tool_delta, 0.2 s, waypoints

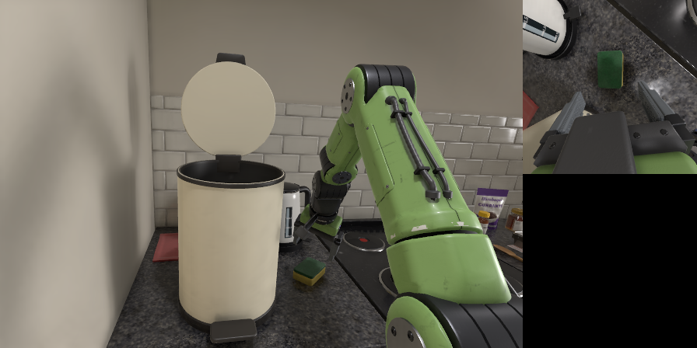R 167 368 704, 1 91 41, 87 19 -45, 94. Camera 494, 1 24 97, 100 -6 0

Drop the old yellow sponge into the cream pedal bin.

R496500520497504496500
